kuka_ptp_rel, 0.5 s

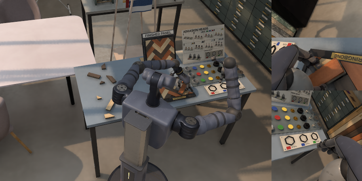R joints 79 36 -31 97 53 -115 33, 572 -255 361, 0 0 -100, 100 0 0, 96, tips 15 -12 123, 21 106 124, 4 106 125, -13 107 122, -28 104 102. L joints 81 15 -93 54 117 -58 -58, 631 9 49, 0 0 -100, -7 100 0, 30, tips 15 -24 124, 24 -69 125, 6 -69 125, -10 -43 56, -22 -42 51. Torso joints 693. Base. Camera -859 -386 1530, 61 34 -72, 52 -85 5

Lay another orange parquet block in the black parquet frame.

L: PTP_REL {A1 -0.39, A2 0.33, A3 -0.23, A4 0.44, A5 -0.70, A6 1.31, A7 1.60}
L: GRIP(15.6)
